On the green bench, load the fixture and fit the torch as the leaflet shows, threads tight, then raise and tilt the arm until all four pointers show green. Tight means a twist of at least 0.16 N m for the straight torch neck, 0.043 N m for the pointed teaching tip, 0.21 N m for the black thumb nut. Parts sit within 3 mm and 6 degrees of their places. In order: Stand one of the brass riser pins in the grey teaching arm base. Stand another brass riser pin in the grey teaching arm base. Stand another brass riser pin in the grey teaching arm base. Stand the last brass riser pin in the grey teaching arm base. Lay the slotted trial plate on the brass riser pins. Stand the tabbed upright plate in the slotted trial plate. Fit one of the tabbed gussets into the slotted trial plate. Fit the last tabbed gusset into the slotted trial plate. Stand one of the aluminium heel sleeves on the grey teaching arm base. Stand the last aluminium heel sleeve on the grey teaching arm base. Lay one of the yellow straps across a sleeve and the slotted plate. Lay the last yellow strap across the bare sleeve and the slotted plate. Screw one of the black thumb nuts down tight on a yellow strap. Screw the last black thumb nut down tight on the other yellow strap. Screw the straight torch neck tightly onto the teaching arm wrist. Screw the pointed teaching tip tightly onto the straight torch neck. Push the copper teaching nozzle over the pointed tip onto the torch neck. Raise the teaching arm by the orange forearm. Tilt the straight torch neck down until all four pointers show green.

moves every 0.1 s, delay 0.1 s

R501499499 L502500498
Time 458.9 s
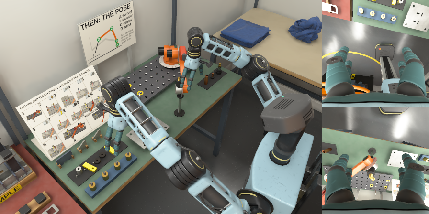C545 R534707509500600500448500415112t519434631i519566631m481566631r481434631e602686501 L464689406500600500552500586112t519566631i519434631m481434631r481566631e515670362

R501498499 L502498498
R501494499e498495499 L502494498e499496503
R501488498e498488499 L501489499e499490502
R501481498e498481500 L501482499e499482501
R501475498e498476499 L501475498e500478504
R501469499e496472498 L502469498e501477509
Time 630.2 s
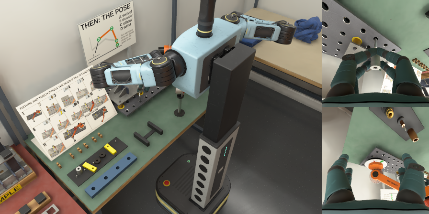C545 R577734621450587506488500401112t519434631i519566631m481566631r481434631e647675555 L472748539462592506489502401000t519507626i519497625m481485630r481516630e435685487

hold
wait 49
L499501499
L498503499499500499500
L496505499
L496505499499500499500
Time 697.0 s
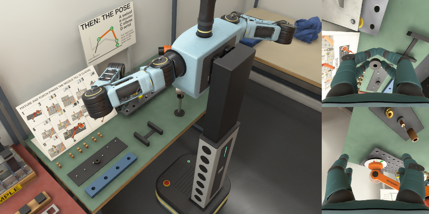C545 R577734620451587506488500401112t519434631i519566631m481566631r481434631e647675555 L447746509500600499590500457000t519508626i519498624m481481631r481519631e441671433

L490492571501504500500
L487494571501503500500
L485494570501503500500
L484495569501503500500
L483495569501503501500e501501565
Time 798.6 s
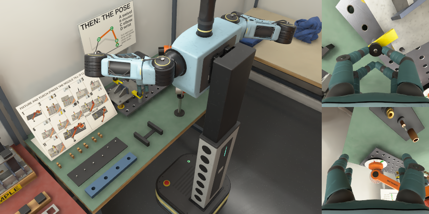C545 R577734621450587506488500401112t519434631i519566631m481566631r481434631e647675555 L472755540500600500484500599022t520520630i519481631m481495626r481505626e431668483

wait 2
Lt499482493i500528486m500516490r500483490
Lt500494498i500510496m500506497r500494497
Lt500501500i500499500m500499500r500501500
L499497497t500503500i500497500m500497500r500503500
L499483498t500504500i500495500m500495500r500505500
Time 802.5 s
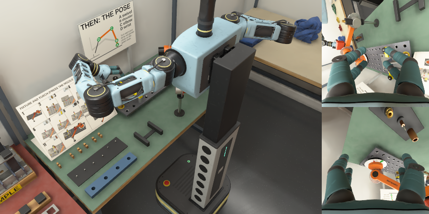C545 R577734620450587506488500401112t519434631i519566631m481566631r481434631e647674555 L448712512569567528440574470038t518527631i519473631m481473631r481527631e444666428

B471499500
B457499500
B447498500
B443498500
B444498500
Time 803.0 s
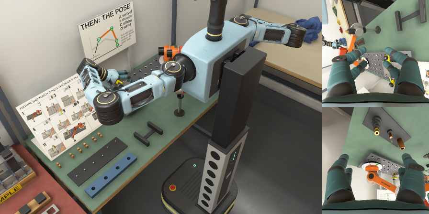C545 R589734609451587506488500401112t519434631i519566631m481566631r481434631e660674543 L461712501569567528440574470038t518527631i519473631m481473631r481527631e457666417

B451498500
B462498500
B476499500
hold
hold
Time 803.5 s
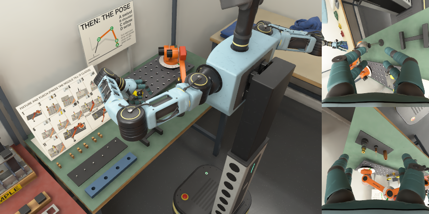C545 R608734594450586506488500401112t519434631i519566631m481566631r481434631e677674529 L479711485568567528440574470038t518527631i519473631m481473631r481527631e474666403

hold
hold
hold
hold
hold
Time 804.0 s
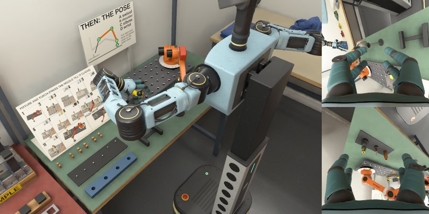C545 R607734595451587506488500401112t519434631i519566631m481566631r481434631e677674529 L478712486569567528440574469038t518527631i519473631m481473631r481527631e474666402

hold
hold
hold
R503501501501501499500
R508503505502503496500
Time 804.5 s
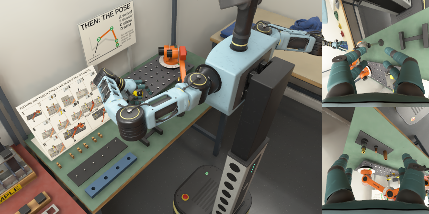C545 R607734595451587506488500401112t519434631i519566631m481566631r481434631e677674529 L478712486569567528440574470038t518527631i519473631m481473631r481527631e474666402

R515506510504506492500e502487502
R522509516507509488500e502482503
R529510522511511485500e502476503
R533508527515512483500e501472505
R535503531519511482500e499466509
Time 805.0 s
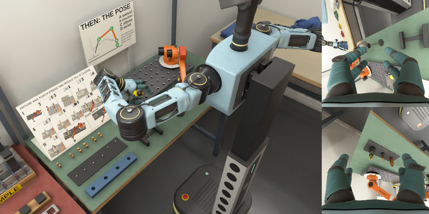C545 R614737600462591517479509403112t519434631i519566631m481566631r481434631e678669530 L479712486569567528440574470038t518527631i519473631m481473631r481527631e474666402

R532498534522509483500e497459514
R524493534525504485500e494456518
R512491530525498489500e491455521
R496490523524490494500e488457523
R472489518522482502500e487465527
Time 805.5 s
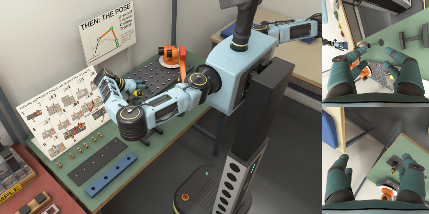C545 R626736614486587547475543413112t519434631i519566631m481566631r481434631e677653536 L479712486569567528440574470038t518527631i519473631m481473631r481527631e474666402

R439484517520472514500e490483531
R409477512517463525500e494504533
R393474498511455530500e496518535
R394478476503450527500e495526535
R409488455496447518500e493526535
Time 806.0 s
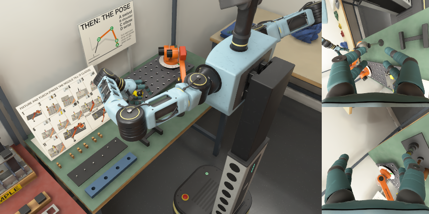C545 R599728622449564557496564424112t519434631i519566631m481566631r481434631e672646550 L479712486569567528440574470038t518527631i519473631m481473631r481527631e474666402

R431502442491447506500e490526535
R456515439488449494500e489524534
R480527445488455483500e486524533
R502536459491462473500e483523532
R517539477496470466500e482520530
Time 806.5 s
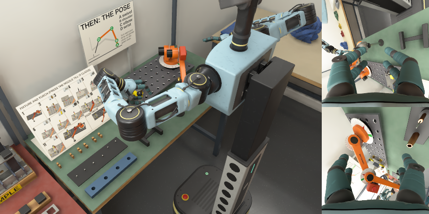C545 R570730599422562497547555431112t519434631i519566631m481566631r481434631e668656564 L478712486569567528440574470038t518527631i519473631m481473631r481527631e474666402

R527537496502478462500e481516528
R531532512507486461500e481514526
R531525524511493463500e482511523
R529517531514498467500e483510520
R524509533515501472500e485508517
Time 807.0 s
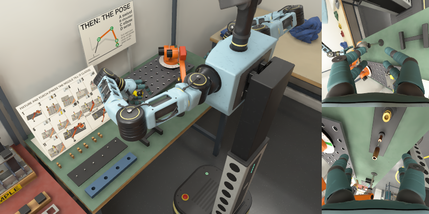C545 R581745596466592479585520452112t519434631i519566631m481566631r481434631e661663576 L478712486569567528440574470038t518527631i519473631m481473631r481527631e474666402

R519503531515502477500e487507513
R515500526513503482500
R510499518510502488500
R505498510506501493500
R503498505503501497500
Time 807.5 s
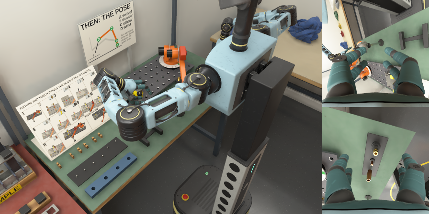C545 R589748609497600497587501452112t519434631i519566631m481566631r481434631e656666581 L478712486569567528440574470038t518527631i519473631m481473631r481527631e474666402

R501499501
hold
hold
hold
R501508499500480500500t500506500i500494500m500494500r500506500
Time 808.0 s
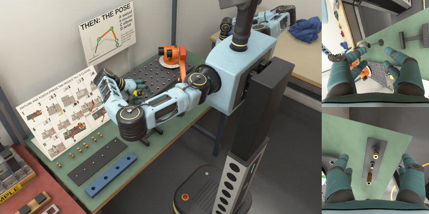C545 R590748610500600500587500451112t519434631i519566631m481566631r481434631e655666581 L479712486569567528440574470038t518527631i519473631m481473631r481527631e474666402

R502516500500460500500t500512500i500488500m500488500r500512500
R502523500500444500500t500512500i500488500m500488500r500512500
R502525500500438501500t500511500i500489500m500489500r500511500
R502526499500435501500t500511500i500489500m500489500r500511500
R503527499501436501500t500511500i500489500m500489500r500511500
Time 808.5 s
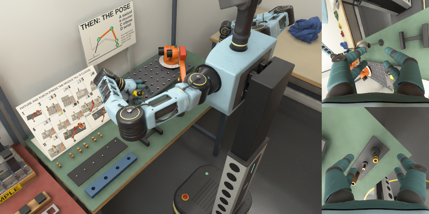C545 R590755610500600499600500503091t519447631i519554631m481554631r481446631e654667583 L478712486569567528440574470038t518527631i519473631m481473631r481527631e474666402

R502530499501446500500t500511500i500489500m500489500r500511500
R502534499501459500500t500511500i500489500m500489500r500511500
R501535499500475500500t500511500i500489500m500489500r500511500
R501532500t500511500i500489500m500489500r500511500
R501522499t500505500i500490500m500490500r500510500
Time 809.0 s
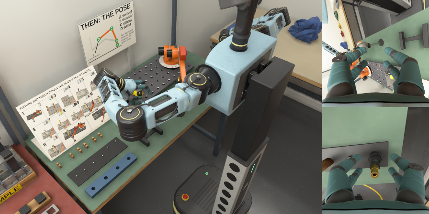C545 R591768610500600500572500569059t519464631i519539632m481539632r481461632e650671586 L479712486569567528440574470038t518527631i519473631m481473631r481527631e474666402

Rt500504500i500495500m500495500r500505500
Rt500503499i500497499m500497499r500503499
Rt500508498i500491498m500491498r500509498
Rt500501500i500499500m500499500r500502500
hold
